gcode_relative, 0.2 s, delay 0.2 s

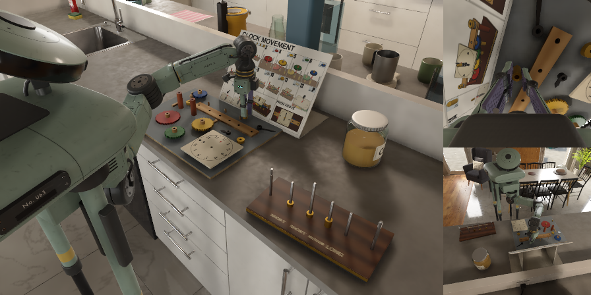R 815 -80 51, 0 0 -100, -99 -11 0, 15. Base. Camera -160 -618 719, 66 45 -60, 53 -85 -5

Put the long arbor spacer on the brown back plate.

G91 G1 X-28.6 Y-37.6 Z16.6 A0.1 B0.0 C6.3 S7.6
